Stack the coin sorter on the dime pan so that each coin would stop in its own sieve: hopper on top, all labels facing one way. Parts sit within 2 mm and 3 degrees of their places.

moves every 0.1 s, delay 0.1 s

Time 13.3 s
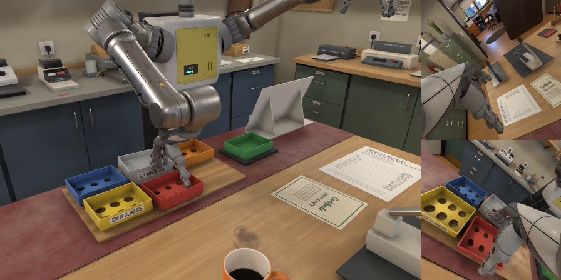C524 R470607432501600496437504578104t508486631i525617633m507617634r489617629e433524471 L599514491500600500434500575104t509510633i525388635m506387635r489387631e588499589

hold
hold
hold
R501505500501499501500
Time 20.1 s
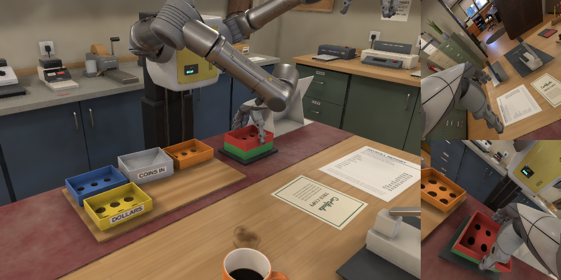C524 R528610502498600502441498580099t509493633i525608635m507609635r489610632e472523479 L600514491500600500434500575104t509510633i525388635m506387635r489387631e588499589

R496492500t500497500i500504500m500505500r500505498
R491481497t499493498i500508499m500507499r500508496
R479477490t499492497i499507498m500506498r500508495e481485497
R461483480t499496498r500505497e467487493
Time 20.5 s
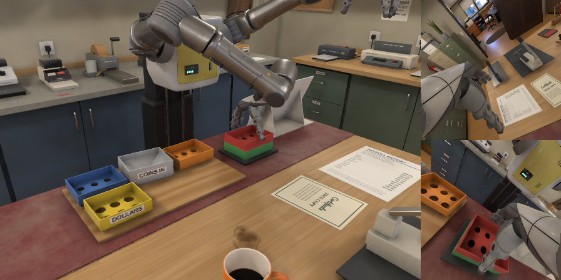C524 R526605501499600501440498580104t508488632i526615634m507615634r489617629e470520479 L600514491500600500434500575104t509510633i525388635m506387635r489387631e588499589

R448492472r500501500e456490491
R443499469r500499501
R442500469500499501500r500498502
R441499469499499501500r500498501
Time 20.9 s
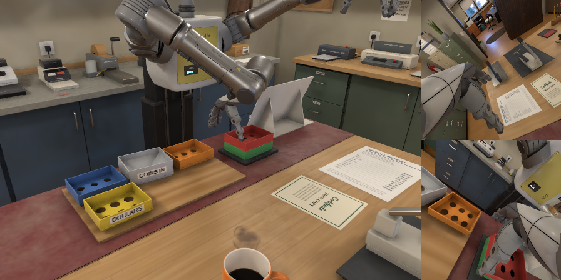C524 R505602489500600502440499580104t508485631i525617633m507617633r489619628e452515475 L600514491500600500434500575104t509510633i525388635m506387635r489387631e588499589

R441498470
R441498470499499501500
R440499469
R439500468499499501500
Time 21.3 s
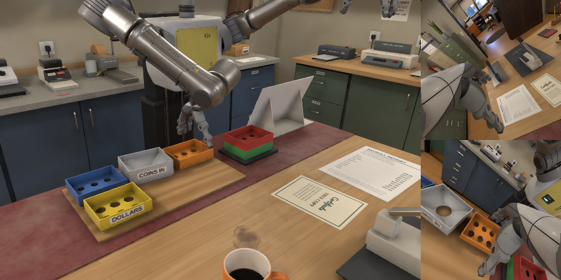C524 R481602475500600501439500579104t508485631i525617633m507617633r489618629e430514474 L600514491500600500434500575104t509510633i525388635m506387635r489387631e588499589

R439501468
R440501469
R442501470498499501500
R443500468
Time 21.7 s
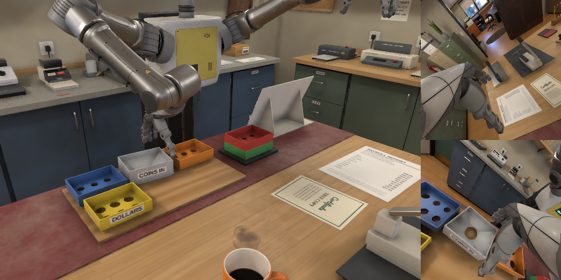C524 R456603461500600500439500579104t508485631i525617633m507617633r489618629e410515477 L600514491500600500434500575104t509510633i525388635m506387635r489387631e588499589

R444500468
R445500470
R448501472499499501500
R451503475e489504504
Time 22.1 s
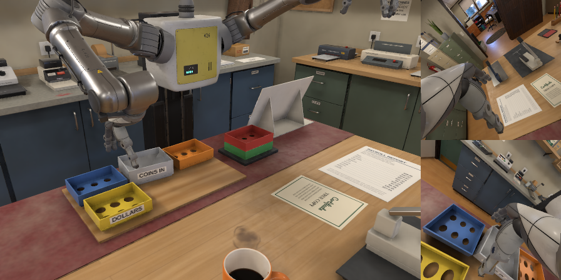C524 R433603447501600500438501579104t508485631i525617633m507617633r489618629e397518481 L600514491500600500434500575104t509510633i525388635m506387635r489387631e588499589

R461506480e496503501
R474510487e500506498
R486509493e501509497
R494505498e500508498
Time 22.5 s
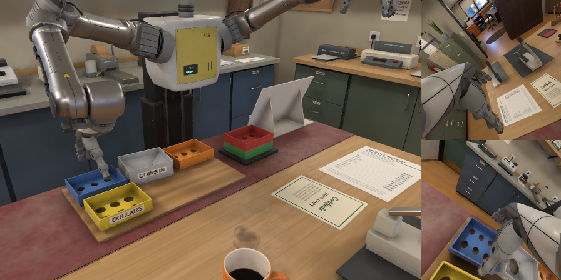C524 R419607439500600499438501578104t508485631i525617633m507617633r489618629e393519482 L600514491500600500434500575104t509510633i525388635m506387635r489387631e588499589

R498501500
R500499502499500500500
R500499502
hold
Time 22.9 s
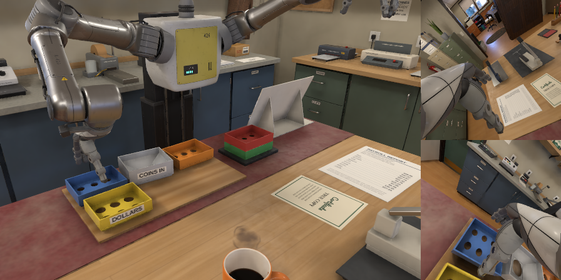C524 R418608439500600499437501578104t508485631i525617633m507617633r489618629e392521482 L600514491500600500434500575104t509510633i525388635m506387635r489387631e588499589

hold
hold
hold
R500498502
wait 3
R500506501500500501500
R501513501
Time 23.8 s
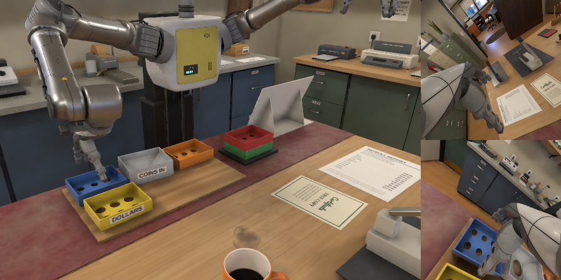C524 R418607439500600498437501578104t508485631i525617633m507617633r489618629e392521482 L600514491500600500434500575104t509510633i525388635m506387635r489387631e588499589

R501517501
R501517501t500502501i500497501m499499501r500499501
R501513502t501506503i500494503m499495503r500495502
R502509502t501509502i500491502m500492502r500492502
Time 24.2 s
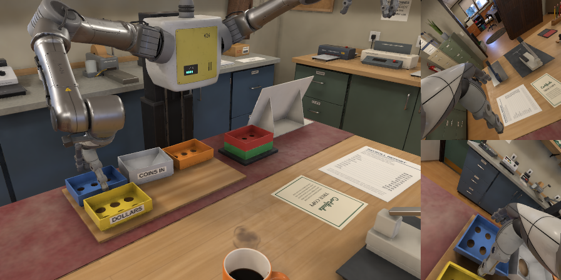C524 R419614439499600499437500578104t508486631i525616633m507617633r489617629e394524480 L600514491500600500434500575104t509510633i525388635m506387635r489387631e588499589

Rt502510502i500489502m500490501r500490501
R501500501t500498499i500494500m500495500
Rt499493498i500501500m500495500r500494500
Rt499503500i500497501m500498500r500495500
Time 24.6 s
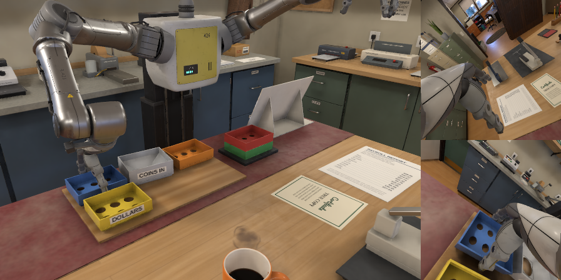C524 R419617439499600499437501578099t509492633i525606635m506607635r489607631e395525479 L600514491500600500434500575104t509510633i525388635m506387635r489387631e588499589

Rt500521504i500487502m500494501
Rt501535503i499478501m500491500r500494501
R500497501t500536502i499479501m500489500r500492501
R499487502t501539503i499476500m500485499
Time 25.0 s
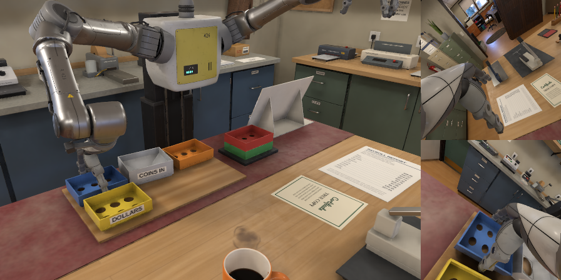C524 R419617439499600499437501578096t509492633i525604636m506604636r489604631e395525479 L600514491500600500434500575104t509510633i525388635m506387635r489387631e588499589

R499473502t501539503
R499455501t501539503m500486499
R503445502t501541503r500493501
R519451512t501541503
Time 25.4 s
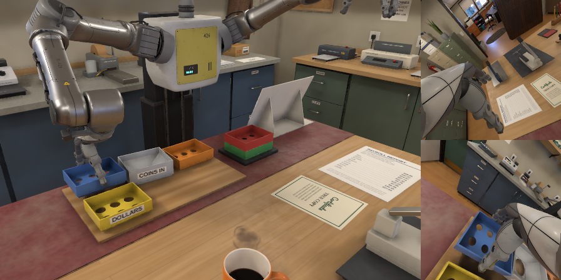C524 R419607438500600498437501578095t509491633i525603636m507603635r489604631e392521482 L600514491500600500434500575104t509510633i525388635m506387635r489387631e588499589

R539465523t501541503e510487499
R552483530t501541503r500494501e519490493
R557496533t501541503e525495489
R558502534t501541503e529498487
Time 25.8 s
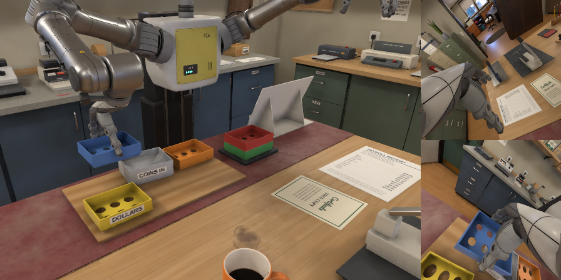C524 R429592444500600498437502578096t509491633i525603636m507604635r489604631e393516483 L599514491500600500434500575104t509510633i525388635m506387635r489387631e588499589

R559501533501500499500t501540503r500495500e533498486
R559499534t501540503e536498486
R559499535t501540503e539499487
R558500536501499498500t501540503r500494501e542500488
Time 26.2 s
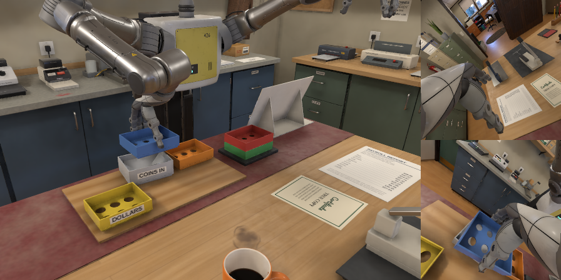C524 R456593459499600498437501578096t509491633i525603636m507604635r489604631e405514479 L600514491500600500434500575104t509510633i525388635m506387635r489387631e588499589

R558502536t501540503e544500489
R558503536t501540503
R559504535t501540503
R559503534t501540503
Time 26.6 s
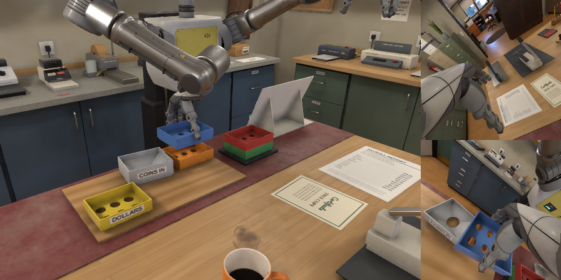C524 R479594474500600498437501577096t509491633i525603636m507604635r489604632e423514475 L600514491500600500434500575104t509510633i525388635m506387635r489387631e588499589

R560501535t501540503e556503498
R561500536t501540503r500495500
R560501536500500498500t501540503
R556503534t501540503
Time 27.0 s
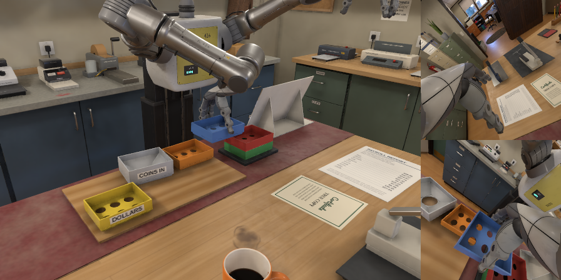C524 R500595486500600498437501577096t509491633i525603636m507604635r489604632e445515474 L600514491500600500434500575104t509510633i525388635m506387635r489387631e588499589

R549504530t501540503r500494501
R537507522t501540503
R524510514t501540503i498476500e528508506
R512508507t501540503e516507503
